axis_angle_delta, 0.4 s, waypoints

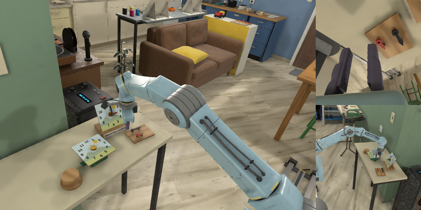R 736 -28 118, 0 0 -100, 84 -55 0, 25. Base. Camera 156 480 729, 53 -65 -55, -73 -68 10

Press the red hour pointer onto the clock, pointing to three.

position: -0.7 -5.8 -3.4; rotation: 0.00 0.01 1.00 23.8
base: 0.0 0.0 0.0
